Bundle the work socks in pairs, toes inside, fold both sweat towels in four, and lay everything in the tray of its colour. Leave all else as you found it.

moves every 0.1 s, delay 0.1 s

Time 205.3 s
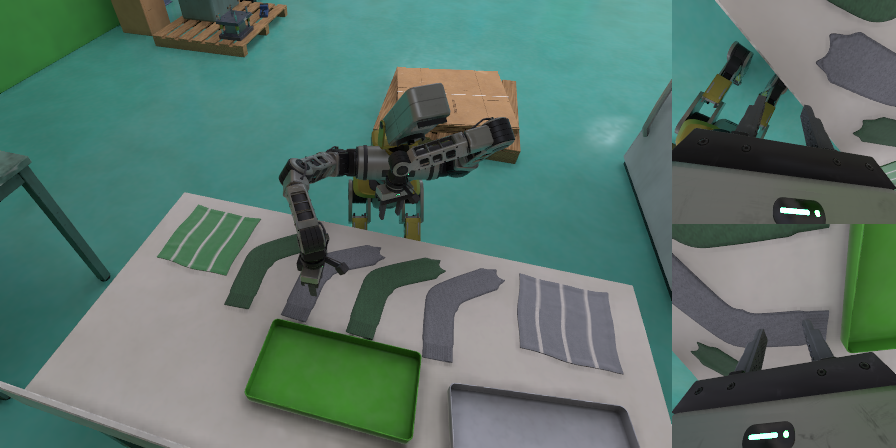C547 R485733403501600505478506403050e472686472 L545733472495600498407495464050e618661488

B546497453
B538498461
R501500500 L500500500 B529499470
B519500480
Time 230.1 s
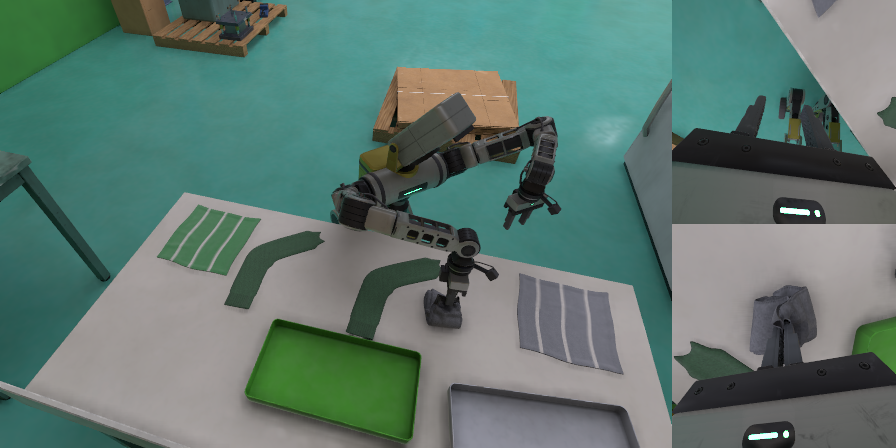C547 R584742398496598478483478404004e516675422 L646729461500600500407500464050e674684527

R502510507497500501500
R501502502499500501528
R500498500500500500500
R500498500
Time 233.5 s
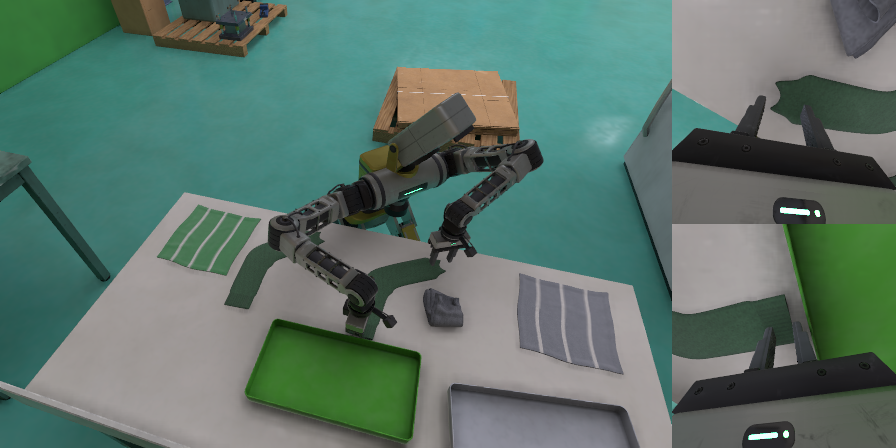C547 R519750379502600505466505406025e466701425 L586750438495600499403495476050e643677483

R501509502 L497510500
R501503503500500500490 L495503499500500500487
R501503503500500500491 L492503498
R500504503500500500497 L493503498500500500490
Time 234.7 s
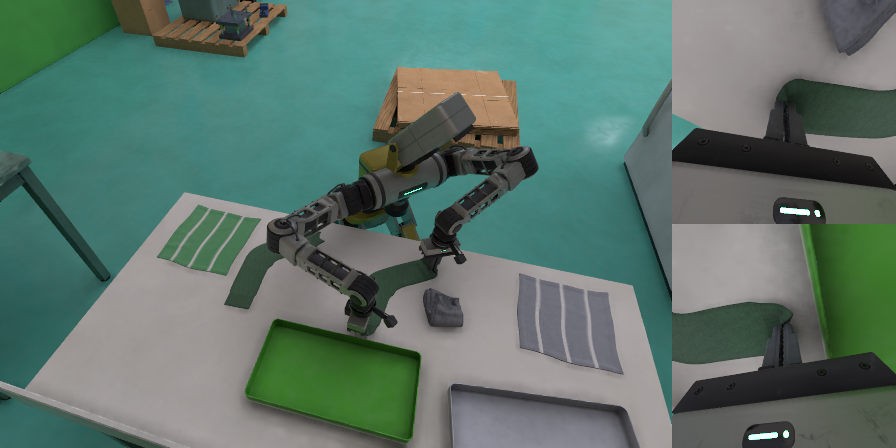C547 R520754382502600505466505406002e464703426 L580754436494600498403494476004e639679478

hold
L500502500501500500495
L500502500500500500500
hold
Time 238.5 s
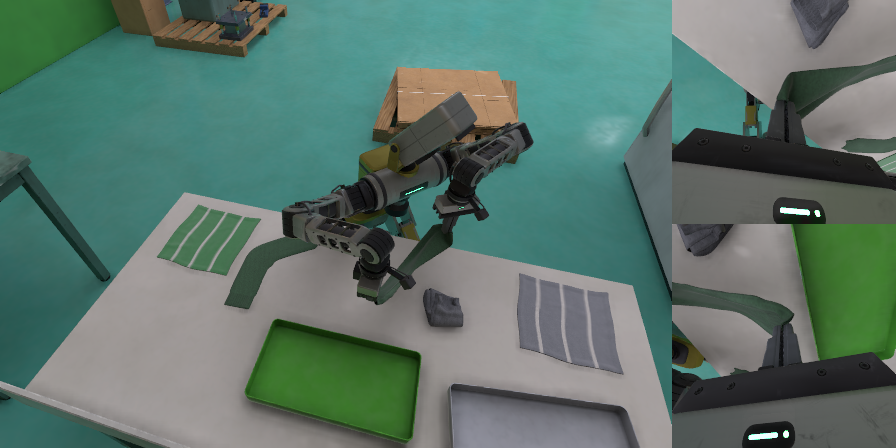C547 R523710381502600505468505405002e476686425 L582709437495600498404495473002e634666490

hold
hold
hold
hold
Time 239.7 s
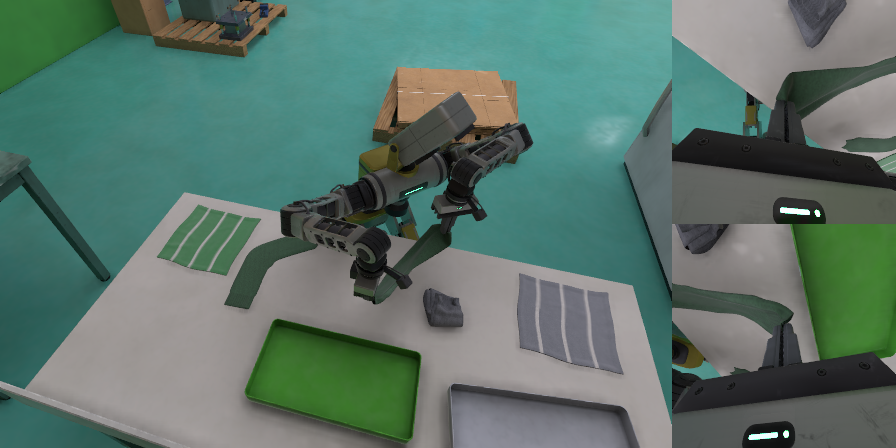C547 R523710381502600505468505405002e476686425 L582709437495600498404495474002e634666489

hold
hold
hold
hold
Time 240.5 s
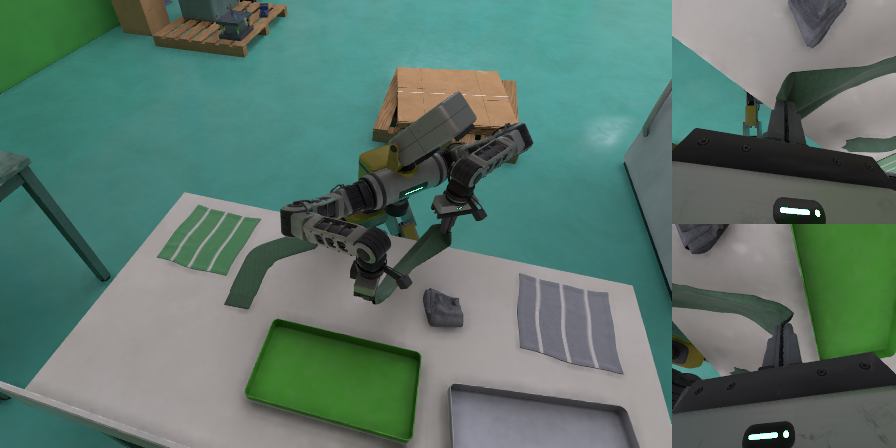C547 R523710381502600505468505405002e476686425 L582709437495600498404495474002e634666489

B492500518
B486500530
R501500500 B480499540
B476499550
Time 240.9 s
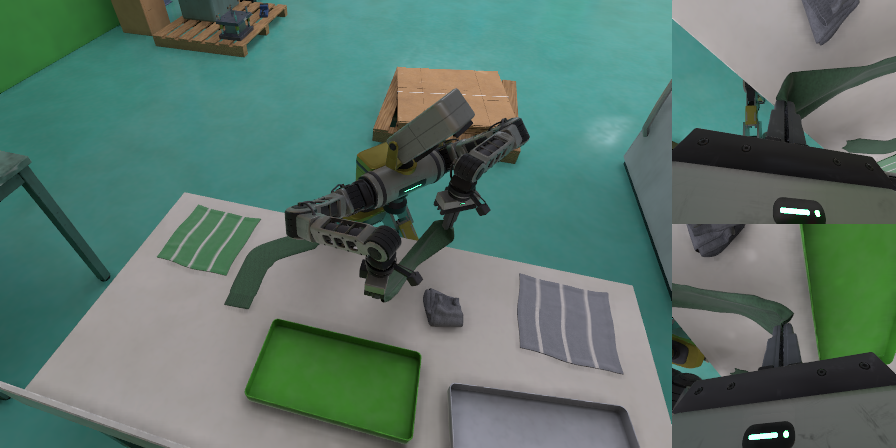C547 R530710383501600505474505404002e479686424 L585710443495600498406495467002e633666496

L500500501 B472498558
R501500500 L501500501 B469498565
B466498570
R501499501 B464498574
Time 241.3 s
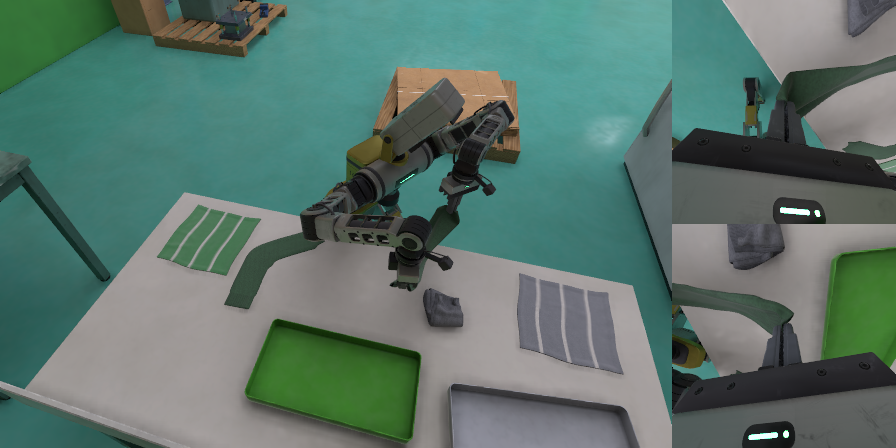C547 R548710392500600505492505400002e490686422 L591710460495600497413495451002e629666520

L501500500 B463497577
R500500500 B463497578
B463497577
B465498574
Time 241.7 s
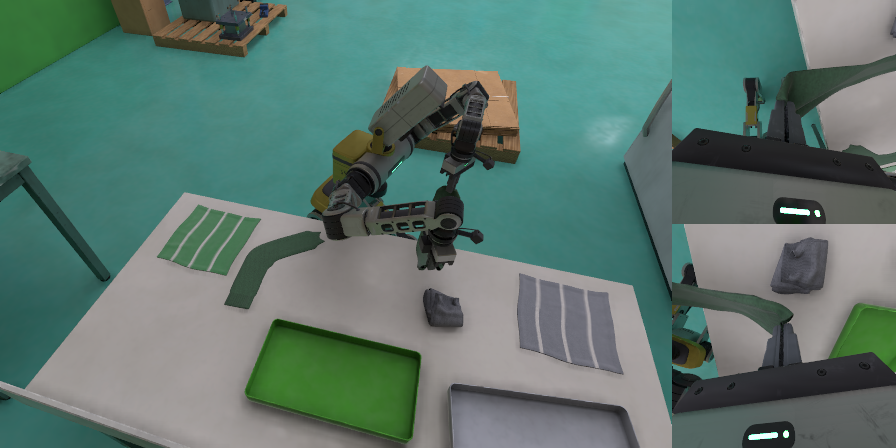C547 R569710407499600505516505401002e505685423 L594710484496600496427495432002e617666551

B467498569
B470498563
B473498556
L499500499 B477499547
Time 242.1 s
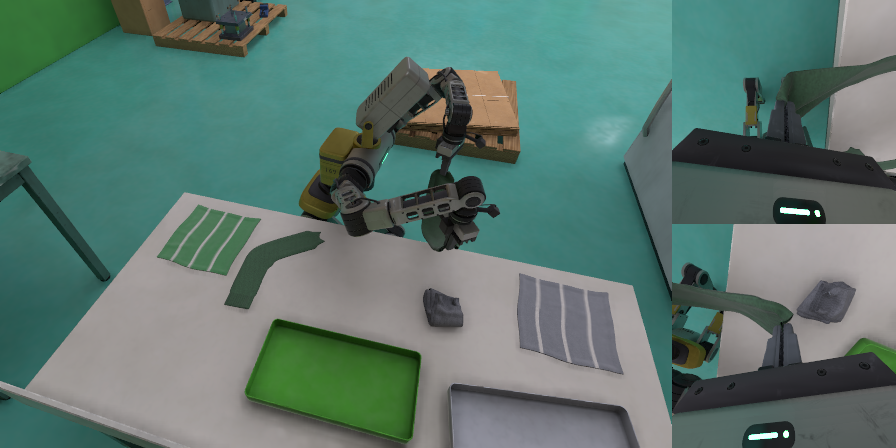C547 R583710424498600505536505407002e518685427 L592709505497600495443495418002e600666576

R499500499 B482500537
B487500527
B493500516
R499500499 L500500499
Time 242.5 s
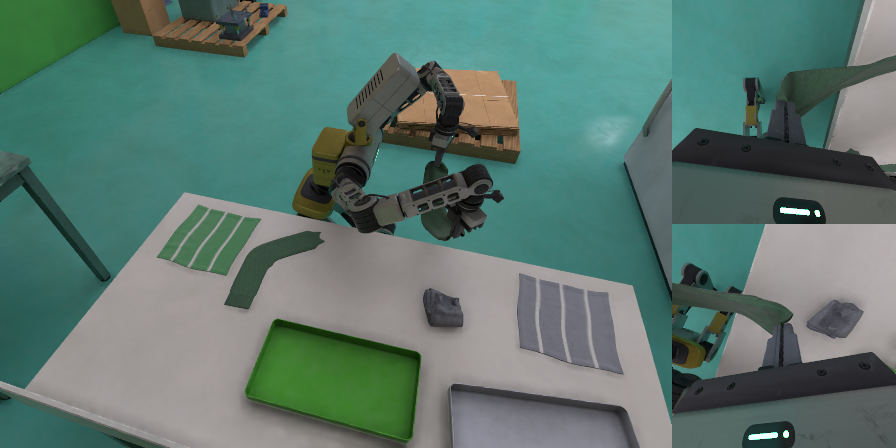C547 R588710434498600504545505411002e524686430 L589709515498600495452495413002e588666588

hold
hold
hold
hold
hold
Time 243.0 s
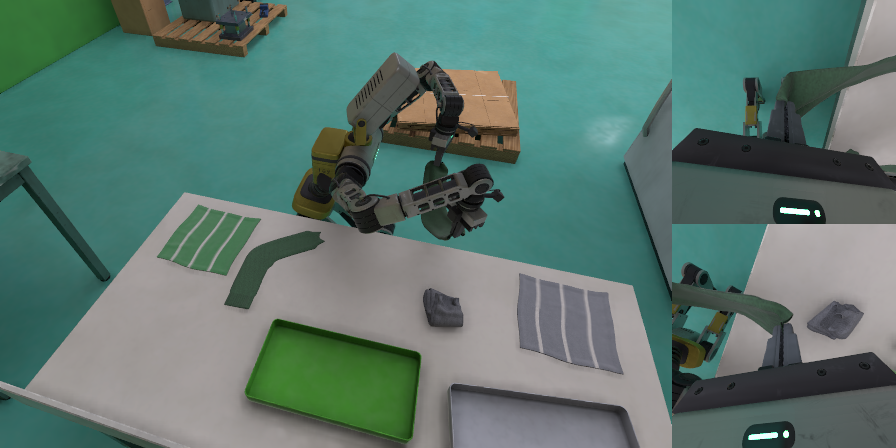C547 R588710434498600505546505411002e525686430 L589709515498600495452495413002e588666588

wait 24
B496500500
B486500500
B474500500
B462500500
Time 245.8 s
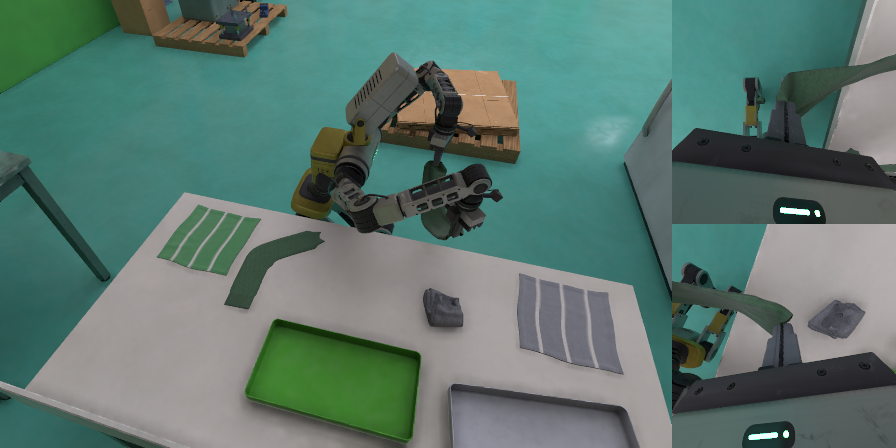C547 R586710434497600505546505411002e522686431 L587710515497600495452495412002e585666589

B453500500
B446500500
B441500500
B437500500
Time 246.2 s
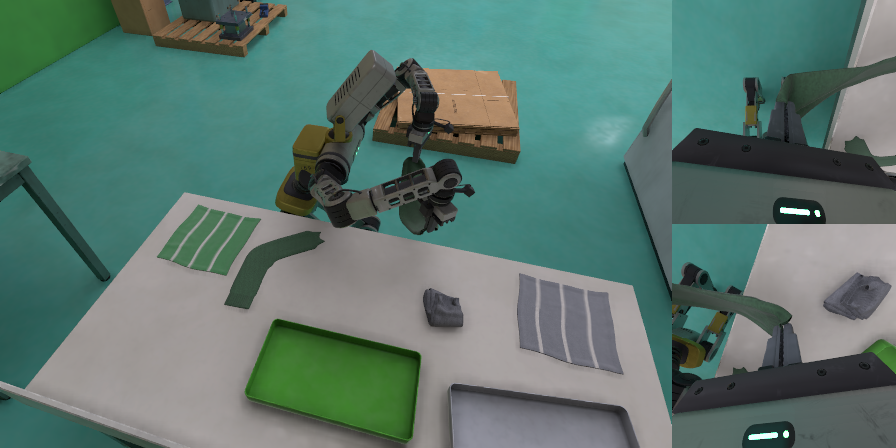C547 R567710440497600505546505411002e503686436 L568710520498600495452495413002e566666594

B436500500
B437500500
B440500500
B446500501
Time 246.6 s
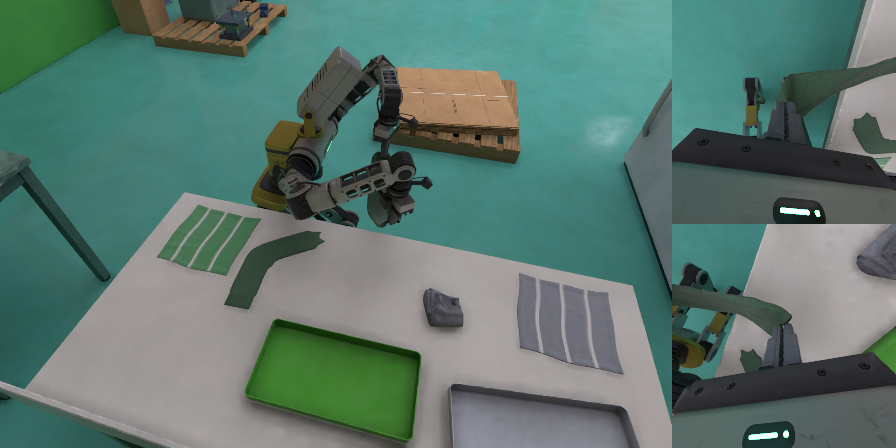C547 R540709447498600505546505411002e476686443 L541709528498600495452495413002e539666602

B454500501
B463500500
B473500500
B485500500
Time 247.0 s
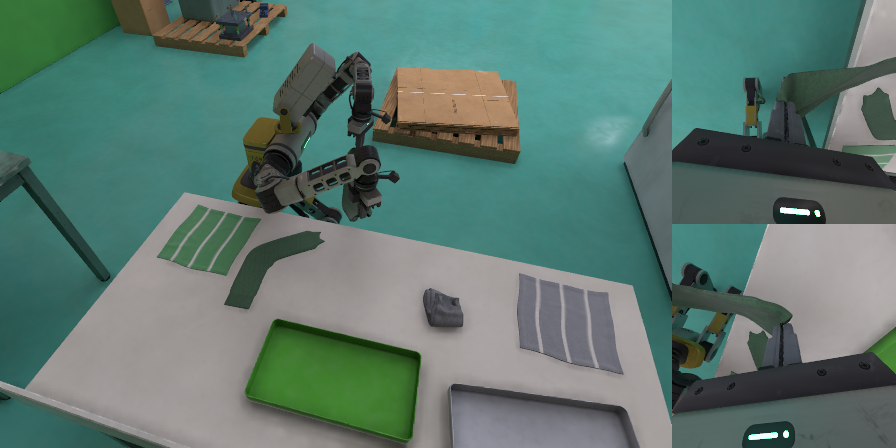C547 R520709453498600505546505411002e456686449 L520709533498600495452495412002e519666607

B496500499
B502500494
B504500486
B504500477
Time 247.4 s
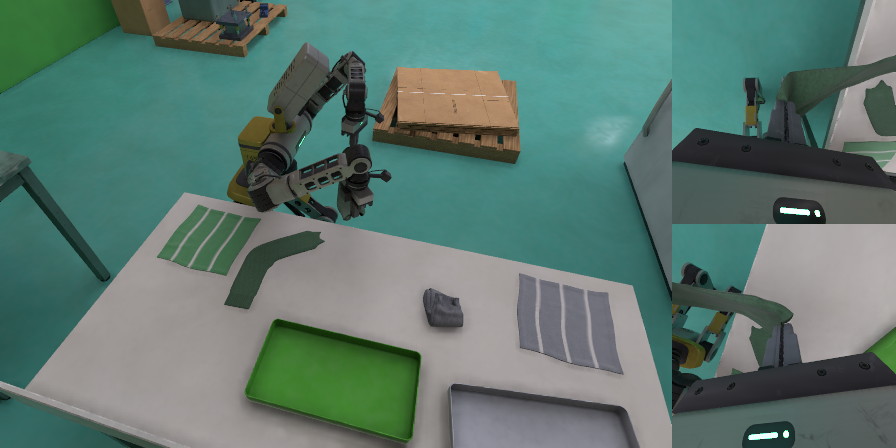C547 R516710453498600505545505411002e452686450 L517710534498600495451495413002e516666608

B505500469
R499500499 B507499461
L500500499 B509499454
B510500447
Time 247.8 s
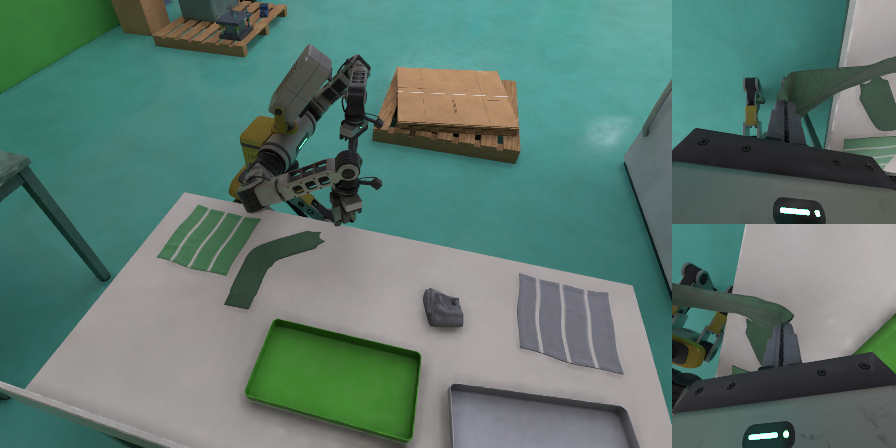C547 R507709446498600505537505407002e443686448 L516709526497600495444495418002e521666600

B511500441
B513499435
R499500500 B514499431
B514499427
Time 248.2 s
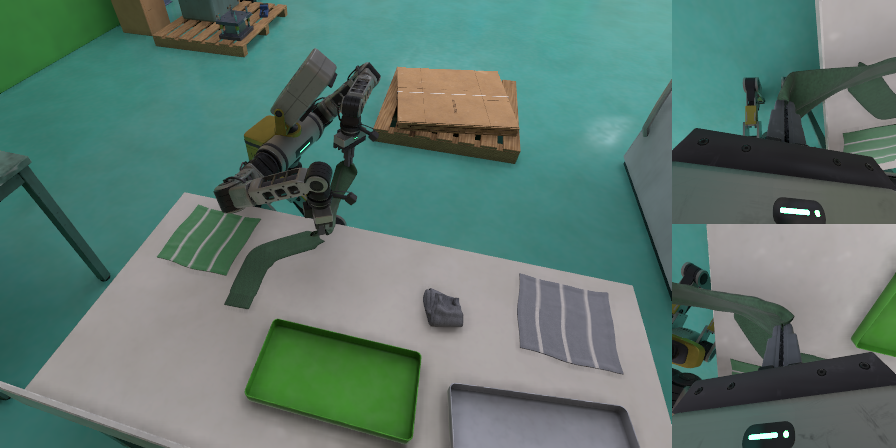C547 R488709434499600505520505402002e426686448 L511709511497600496430495429002e530666583

R499500500500501500500 L499500500500501500500 B515499423
B516499420
B516499419
B516499419
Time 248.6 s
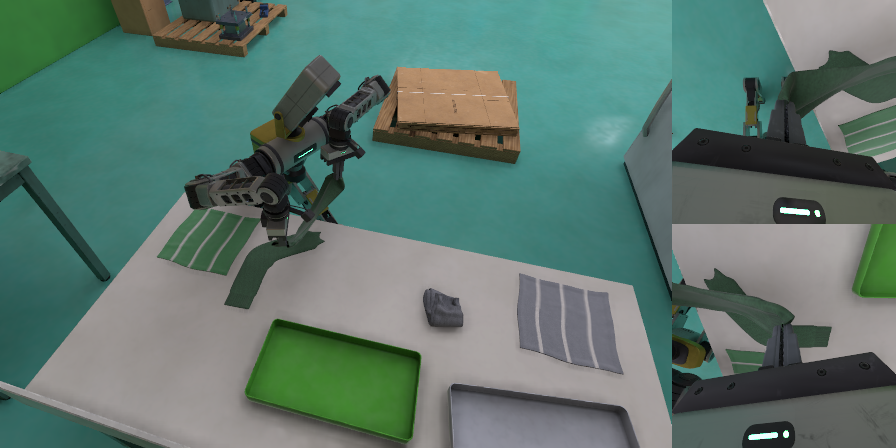C547 R461710424500600505496505400002e403686452 L501710494496600497415495448002e536666559

B516498419
B515498420
B515499422
B515499425
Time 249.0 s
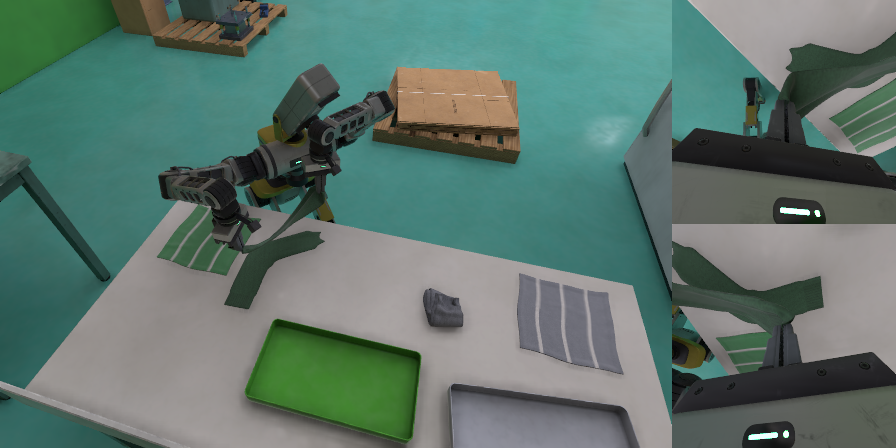C547 R430710420502600505471505404002e382686462 L487710478495600498405495470002e536666533

B514499428
R500500500 L500500500 B513499432
B512500438
B511500444
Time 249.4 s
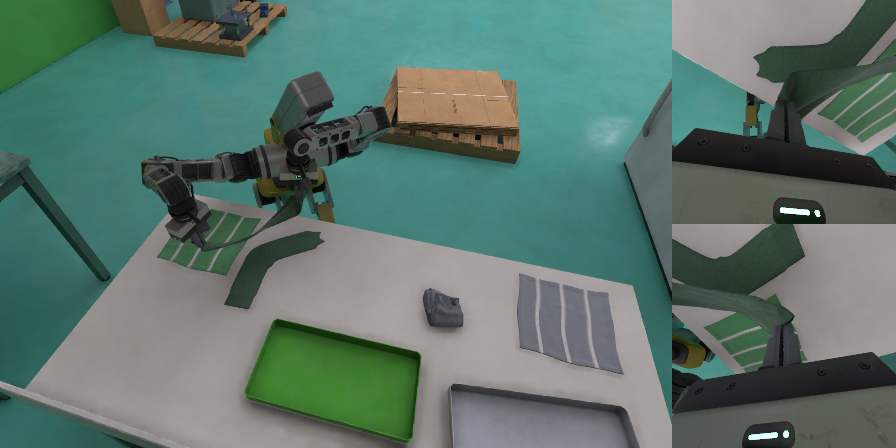C547 R403710424503600504451505413002e365686475 L471710468495600499400495492002e531666510

R501500500 B510500450
B509499457
R501500499 L501500500 B507499465
B505500473
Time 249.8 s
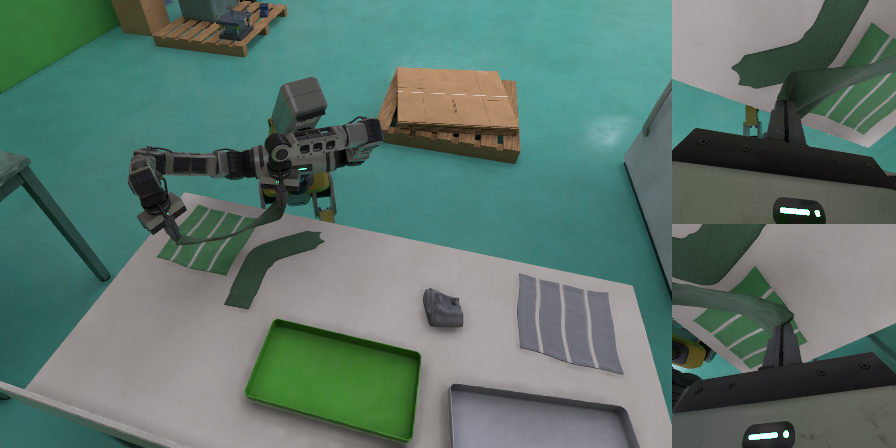C547 R385710430503600504438505422002e355686487 L459710463495600500400495508002e525666495

B503500481
B502500489
R501500500
L501500500
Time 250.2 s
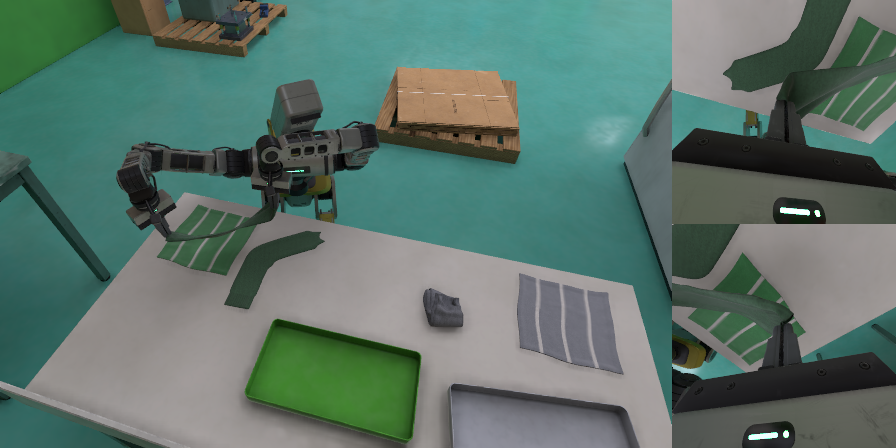C547 R378710433504600504433505426002e352686491 L454709461495600501401495514002e522666489

hold
hold
hold
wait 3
R512503494500496500500 L505503504500495500500
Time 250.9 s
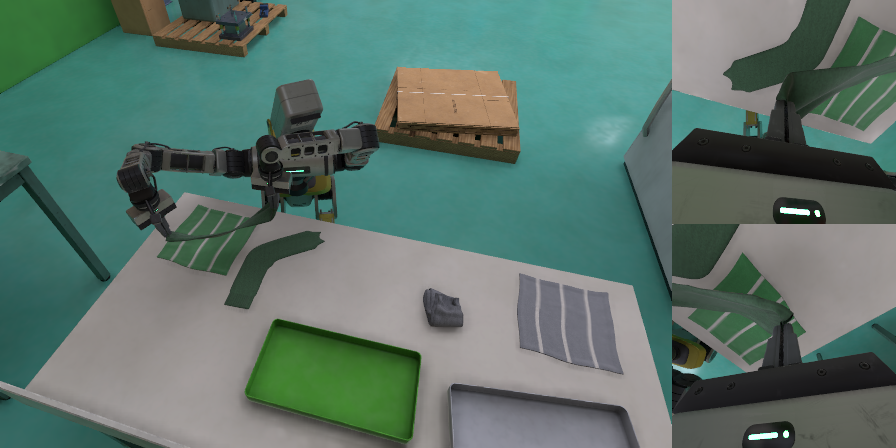C547 R378710433504600504433505426002e352686491 L454709461495600501401495514002e522666489

R525507487499491500500 L510507508500490499500
R536510482499486501500 L515510511500487499500
R541512479498484501500 L516512514501485498500
R544513477498484501500 L517513515501483498500
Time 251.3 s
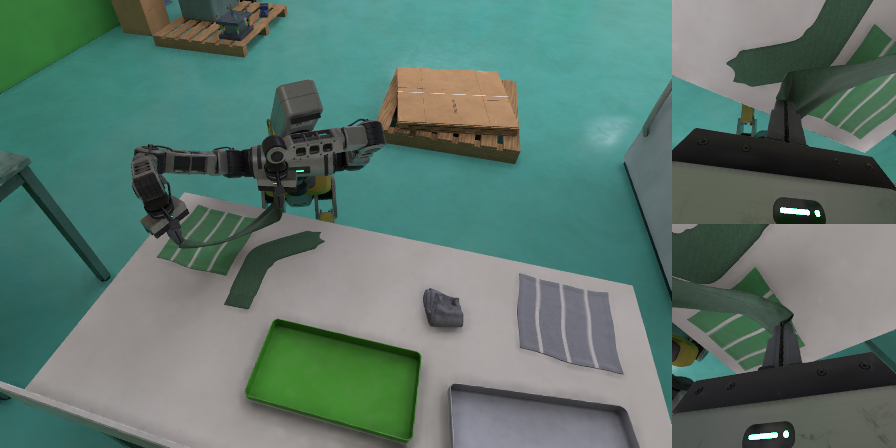C547 R390713427502600503446504416002e357685486 L459713465496600500400496498002e527665491

R544513477498483500500 L517513514500483498500
R543514478498481500500e528497478 L516513513500482498500e513493513
R539516479498482501500 L515515512501481498500e511493513
R532525483498487501500 L514525511501487499500e511499507
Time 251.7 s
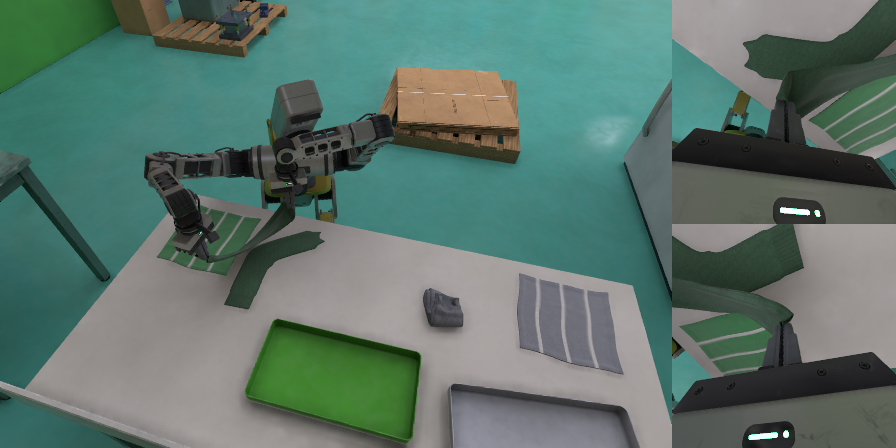C547 R409719418500600501470501405002e369683476 L466719472499600500404499471002e533663496

R525535486499494500500 L513535506500494500500e512505499
R521542486499498499500 L515541496e512510492
R520543484 L519543487e512513488
R519541483 L520542484
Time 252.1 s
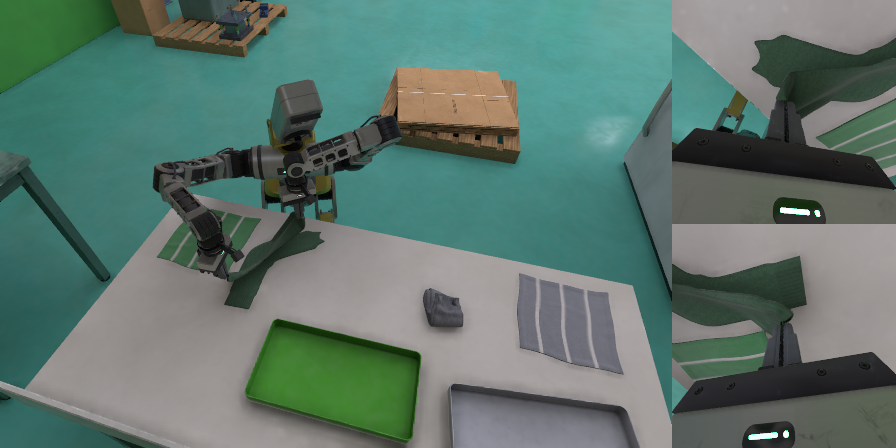C547 R421735411500600500479500402002e376687469 L472735472500600500407500463002e538664496

R518537483500500500500 L518537484
R514530487 L514529487
R510522491500500500533 L510521491500500499533
R505510496 L505511496
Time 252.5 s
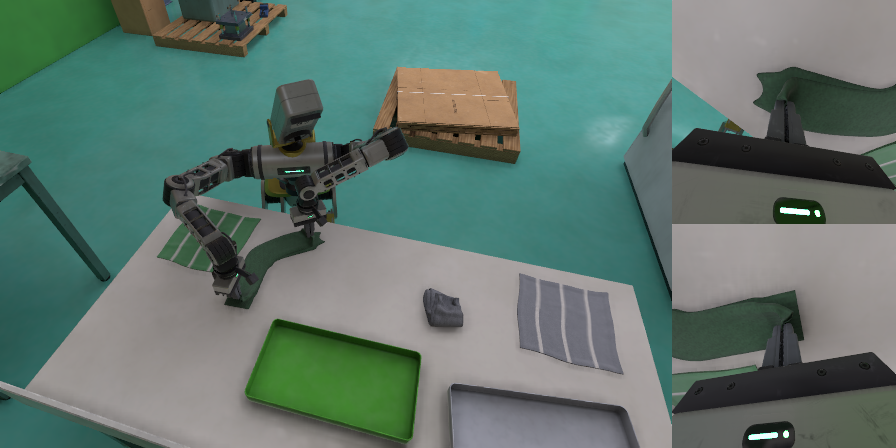C547 R428750405500600500478500402005e383694462 L479750466499600500407500463004e543671491

R501502499499500500540 L502502499500500500540
R500498500499500500535 L500498500499500500535
R500498500 L500498500
L500499500500500500500
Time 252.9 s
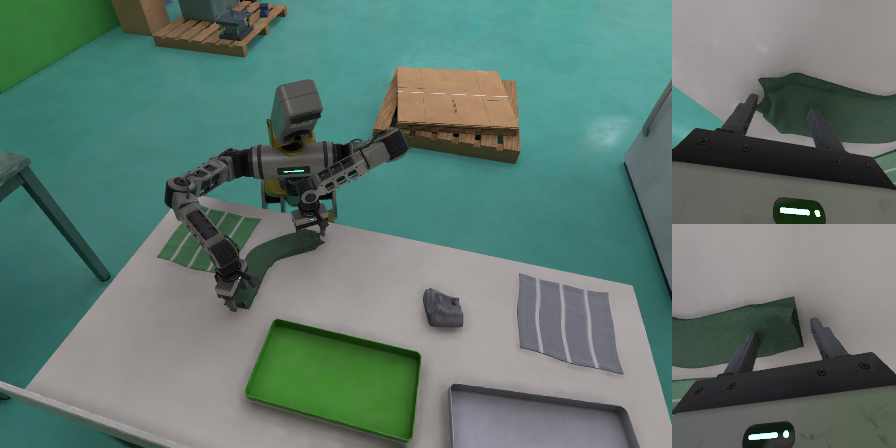C547 R429751404500600500479500402070e385696462 L480751465500600500407500463070e544672490

L500499500
hold
hold
R499482497501500499500 L508503504498500504500
R497465493502500499500 L515507508497500507500e528503514
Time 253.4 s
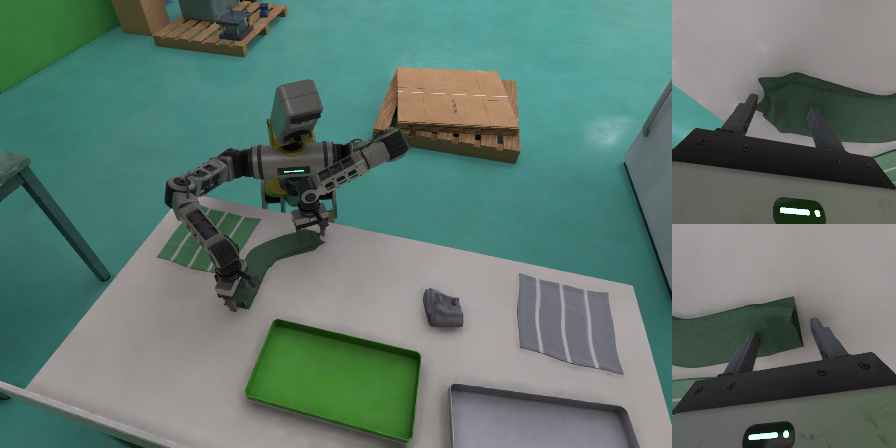C547 R429751404500600500479500402070e385696462 L480751465500600500407500463070e544672490

R497462488504500500500 L513509507498500506500e521504511
R495470485506500499500 L507509504500500502482
R496482490505500499500 L500507500
L493504497500500500477
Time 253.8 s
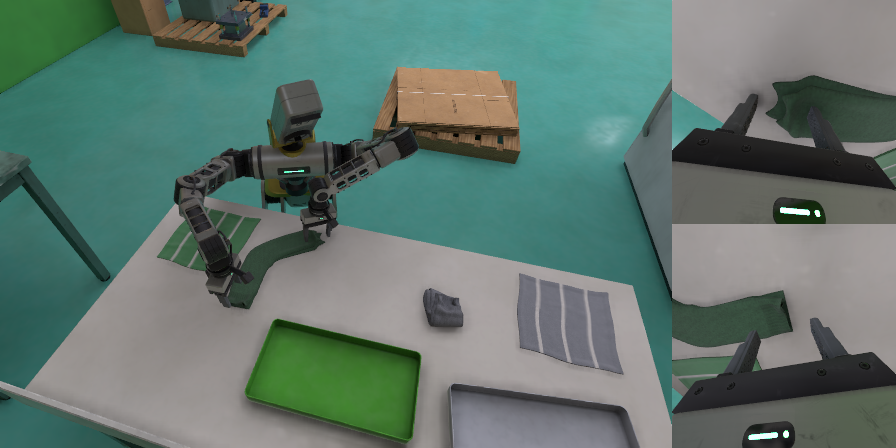C547 R427736399501600506478506403070e395693460 L485754468493600497407492463058e552674494

L488504495
R499501499500500500500 L490503496500500500482
L490503497
L490504497500500500483
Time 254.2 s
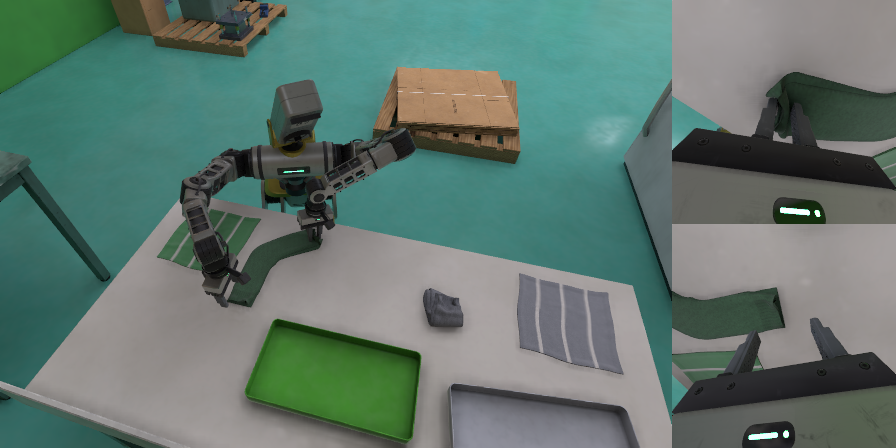C547 R426734399502600508478508403070e397694460 L482754467493600497407492463017e549673492

L490504496
L491504497
L494504498
hold
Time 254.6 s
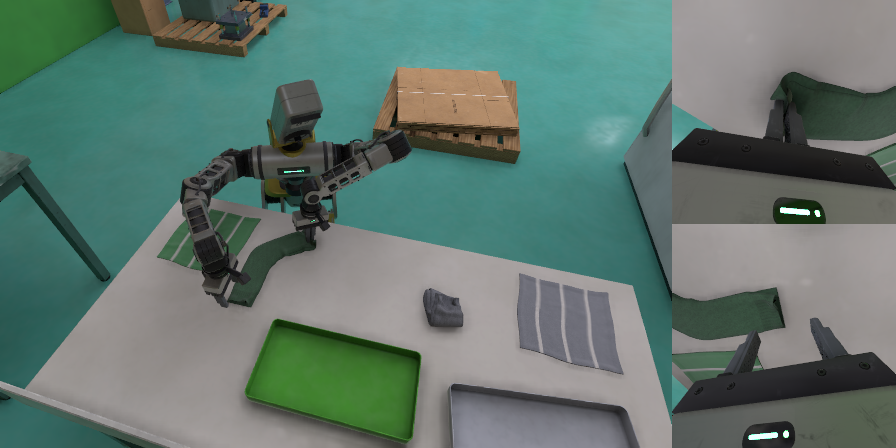C547 R427734399502600508479508403070e398694460 L478754465492600496407492463005e546673490

L499503500
hold
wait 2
L495493498502500497500
L488482495503500494500
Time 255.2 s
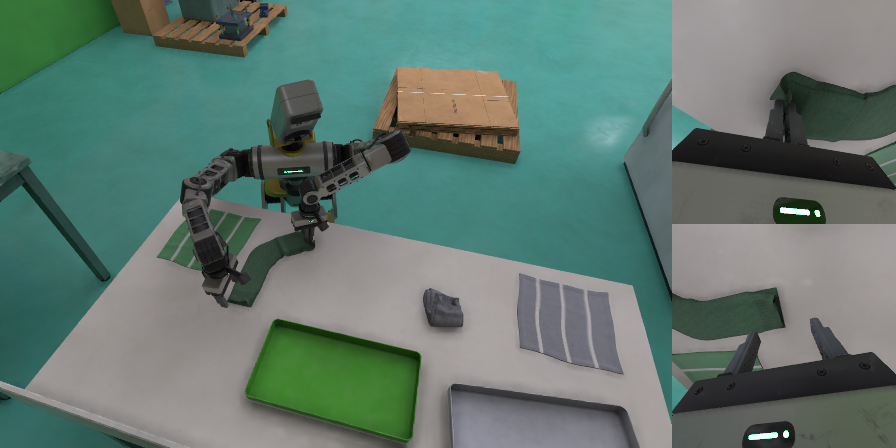C547 R427734399502600508478508403070e398694460 L477754465493600497407492463005e545673490

L479474491503500492500e467490495
L473473488503500491500e457491493
L466482485504500490500e448498489
L462493484504500490500e442506487
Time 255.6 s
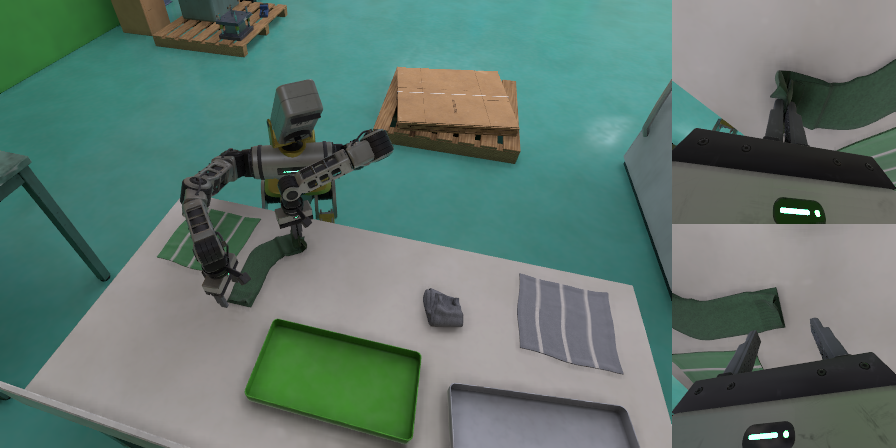C547 R427734399502600508478508403070e398693460 L468743460505600502407506463005e532670487

L463506484503500490500
L468516486503500491500
L477520490503499492500
L485519493502500494520
